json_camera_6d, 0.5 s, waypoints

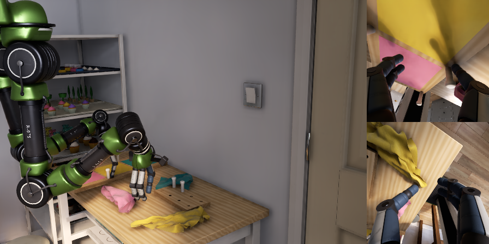R -122 223 1149, 2 98 21, -35 20 -92, 38, tips 0 -28 145, 12 27 146, -12 27 147. L -372 222 1660, -21 98 7, 89 22 -40, 96, tips 0 57 146, 12 -56 146, -12 -56 147. Base. Camera 1383, -3 -98 -21
{"right": {"position": [-0.122, 0.223, 1.149], "rotation": [0.938, 0.051, -0.342, -0.345, 0.204, -0.916], "gripper": 0.038, "thumb": [0.000, -0.028, 0.145], "index": [0.012, 0.027, 0.146], "middle": [-0.012, 0.027, 0.147]}, "left": {"position": [-0.372, 0.222, 1.660], "rotation": [0.402, 0.025, 0.915, 0.891, 0.220, -0.397], "gripper": 0.096, "thumb": [0.000, 0.057, 0.146], "index": [0.012, -0.056, 0.146], "middle": [-0.012, -0.056, 0.147]}, "base": [0.000, 0.000, 0.000]}

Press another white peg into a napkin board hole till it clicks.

{"right": {"position": [-0.122, 0.223, 1.149], "rotation": [0.938, 0.052, -0.342, -0.345, 0.204, -0.916], "gripper": 0.038, "thumb": [0.000, -0.028, 0.145], "index": [0.012, 0.027, 0.146], "middle": [-0.012, 0.026, 0.147]}, "left": {"position": [-0.377, 0.221, 1.656], "rotation": [0.402, 0.024, 0.915, 0.890, 0.225, -0.397], "gripper": 0.095, "thumb": [0.000, 0.057, 0.146], "index": [0.012, -0.056, 0.147], "middle": [-0.012, -0.056, 0.147]}, "base": [0.000, 0.000, -0.001]}
